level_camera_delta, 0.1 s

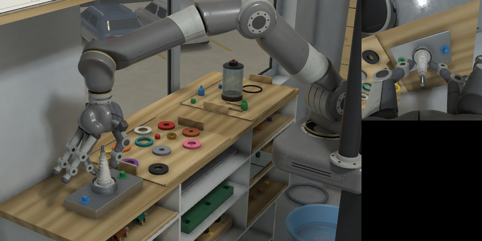R -194 712 1372, 0 100 0, -78 0 -63, 37, tips 0 -31 176, 30 125 157, 0 29 178, -30 119 162. Base. Camera 812, 0 39 92, 100 -1 0

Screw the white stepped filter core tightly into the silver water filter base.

R498500500500500500494t500504500m500496500r500506494
